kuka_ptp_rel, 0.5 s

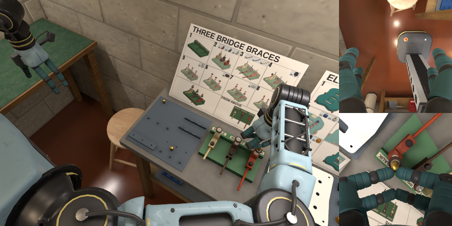R joints 76 61 -79 72 84 -87 -126, 528 -431 945, 0 0 -100, -73 68 0, 1, tips 19 -9 109, 19 8 109, -19 5 107, -19 -5 107. L joints -7 127 13 140 -62 65 -39, 318 250 1047, 0 0 -100, 0 -100 0, 112, tips 19 66 131, 19 -66 131, -19 -66 131, -19 66 131. Torso joints 731. Base. Camera 93 -344 1553, 51 29 -81, 52 -86 2

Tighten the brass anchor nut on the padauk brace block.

R: PTP_REL {A1 -1.06, A2 -1.30, A3 1.53, A4 -3.84, A5 -0.74, A6 0.11, A7 31.03}
R: GRIP(0.0)
R: SET_thumb({thumb_x 0.0, thumb_y 1.6, thumb_z -2.0})
R: SET_index({index_x 0.0, index_y -2.2, index_z -3.0})
R: SET_middle({middle_x 0.0, middle_y -2.3, middle_z -3.1})
R: SET_ring({ring_x 0.0, ring_y 2.2, ring_z -3.1})
L: PTP_REL {A1 -0.34, A2 0.17, A3 0.29, A4 -0.24, A5 0.14, A6 -0.02, A7 -0.06}
